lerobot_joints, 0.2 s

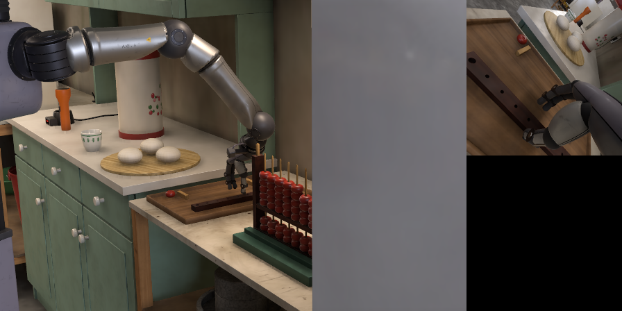R joints 101 30 -18 64 -121 62 38, 471 -359 45, 0 0 -100, 39 92 0, 40, tips 12 13 104, 20 66 105, 5 65 105, -8 34 55. Torso joints 827. Base. Camera -1053 -1510 628, 77 59 -25, 60 -80 -3
{"j1.pos": 100.9, "j2.pos": 30.1, "j3.pos": -18.3, "j4.pos": 64.2, "j5.pos": -121.5, "j6.pos": 61.9, "j7.pos": 37.9, "grip.pos": 50, "thumb_x.pos": 12.1, "thumb_y.pos": 12.9, "thumb_z.pos": 104.5, "index_x.pos": 20.1, "index_y.pos": 65.7, "index_z.pos": 105.5, "middle_x.pos": 5.1, "middle_y.pos": 65.4, "middle_z.pos": 105.2, "ring_x.pos": -8.2, "ring_y.pos": 33.6, "ring_z.pos": 55.3, "t1.pos": 827.3, "forward.pos": 0.0, "left.pos": 0.0, "turn_left.pos": 0.0}

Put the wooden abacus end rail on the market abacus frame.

{"j1.pos": 96.8, "j2.pos": 30.3, "j3.pos": -16.7, "j4.pos": 60.8, "j5.pos": -120.5, "j6.pos": 61.8, "j7.pos": 37.8, "grip.pos": 50, "thumb_x.pos": 12.1, "thumb_y.pos": 12.9, "thumb_z.pos": 104.5, "index_x.pos": 20.1, "index_y.pos": 66.2, "index_z.pos": 105.4, "middle_x.pos": 5.1, "middle_y.pos": 65.7, "middle_z.pos": 105.1, "ring_x.pos": -8.3, "ring_y.pos": 33.6, "ring_z.pos": 55.4, "t1.pos": 827.3, "forward.pos": 0.0, "left.pos": 0.0, "turn_left.pos": 0.0}
